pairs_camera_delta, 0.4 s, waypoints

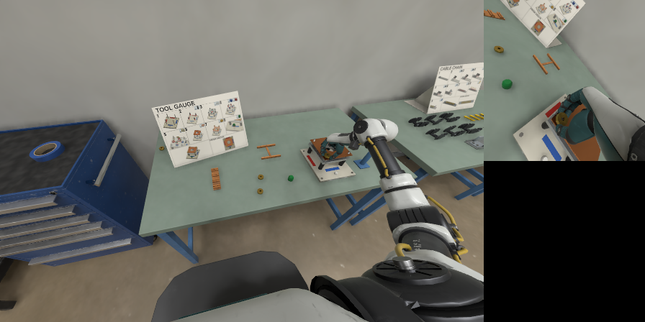R 395 -28 740, 1 67 75, -58 -61 55, 19, tips 14 29 124, 24 63 126, 6 63 125, -10 40 61, -21 40 55. Base. Head -12 48. Camera 1502, 0 -66 -75

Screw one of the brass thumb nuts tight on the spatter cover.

position x=-1 y=+0 z=+0 rotation rx=+0.6 ry=+26.7 rz=+30.2 grip=-15 thumb thumb_x=+3 thumb_y=+21 thumb_z=-7 index index_x=-2 index_y=-12 index_z=-4 middle middle_x=+0 middle_y=-9 middle_z=-4 ring ring_x=+0 ring_y=+1 ring_z=-3 little little_x=+0 little_y=+0 little_z=-2 | base forward=+0 left=+0 turn_left=+0.0
